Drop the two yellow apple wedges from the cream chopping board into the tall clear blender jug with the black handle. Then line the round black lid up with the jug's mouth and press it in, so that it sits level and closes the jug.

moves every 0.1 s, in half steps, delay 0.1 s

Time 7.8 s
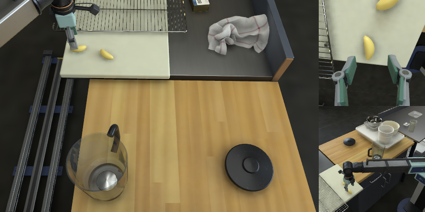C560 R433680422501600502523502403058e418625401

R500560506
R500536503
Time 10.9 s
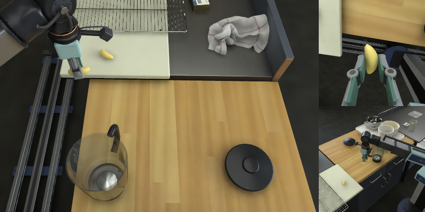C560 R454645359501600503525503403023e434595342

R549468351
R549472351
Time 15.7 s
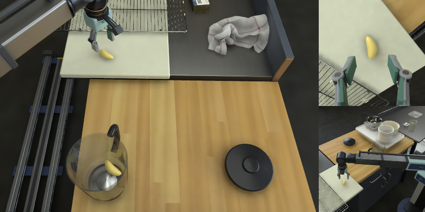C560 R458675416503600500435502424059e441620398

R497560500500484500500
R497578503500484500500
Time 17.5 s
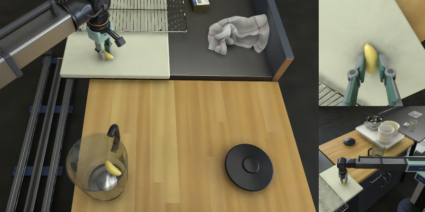C560 R458689416503600500441502419022e441632398

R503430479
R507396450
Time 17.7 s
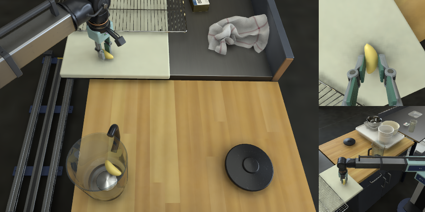C560 R458685415503600501441502419022e441628397

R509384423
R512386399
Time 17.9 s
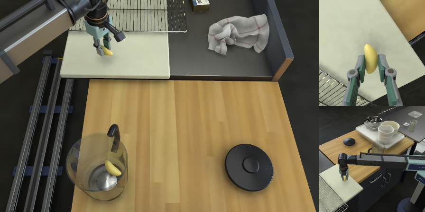C560 R459675410503600501441502419024e441620392

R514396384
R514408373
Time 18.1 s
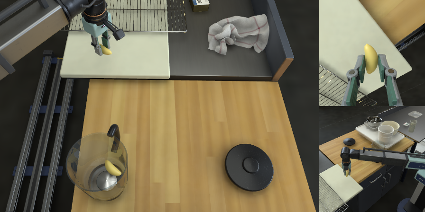C560 R460666401503600501441502419024e442612384

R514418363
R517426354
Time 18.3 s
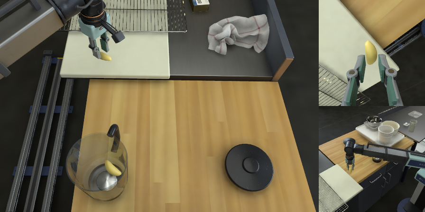C560 R461659390503600501441502419024e442606374

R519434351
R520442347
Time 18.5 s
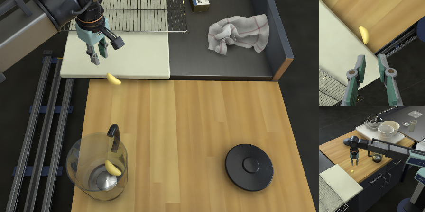C560 R462653378503600501441503419024e443601363

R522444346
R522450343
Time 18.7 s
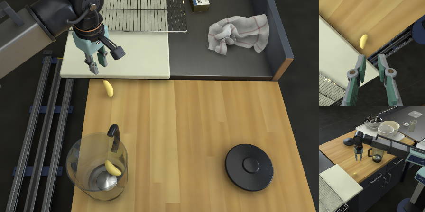C560 R464648365503600501441502419014e444598351

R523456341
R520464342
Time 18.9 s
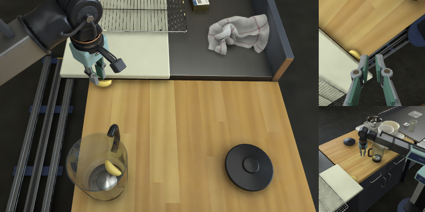C560 R466644352503600501441503419014e445594340

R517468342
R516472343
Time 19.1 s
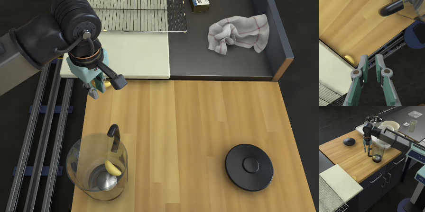C560 R467642339503600501441502419014e446592329

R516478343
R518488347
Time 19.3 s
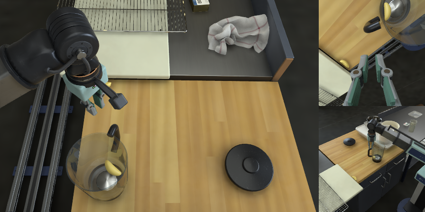C560 R469640326503600501441502419014e446591317

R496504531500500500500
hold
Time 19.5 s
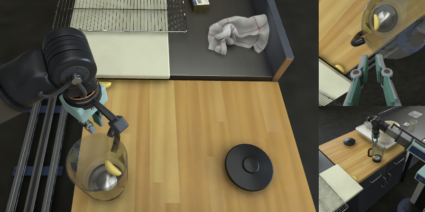C560 R469639317503600502441503419014e447590310

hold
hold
